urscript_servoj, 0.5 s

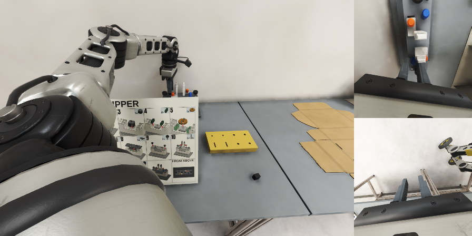R joints 106 67 -100 84 -84 96 -44, 460 -421 233, 0 0 -100, -88 48 0, 28. L joints 103 65 -121 50 -73 79 111, 455 590 138, 0 0 -100, -78 -63 0, 20. Torso joints 472. Base. Head 52 41. Camera 92 67 503, 46 59 -66, 79 -61 0
servoj([1.8550, 1.1662, -1.7434, 1.4739, -1.4674, 1.6711, -0.7663]) # right
rq_move(190) # right
servoj([1.7934, 1.1294, -2.1141, 0.8747, -1.2786, 1.3759, 1.9437]) # left
rq_move(210) # left
set_torso([0.472])
set_base([0.000, 0.000, 0.0000])
set_head([0.9103, 0.7221])

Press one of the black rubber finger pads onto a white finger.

servoj([1.9825, 1.3312, -2.1534, 1.0998, -1.4000, 1.4595, 1.8260]) # left
rq_move(153) # left
set_base([0.000, 0.000, -0.0002])
set_head([0.9080, 0.7219])
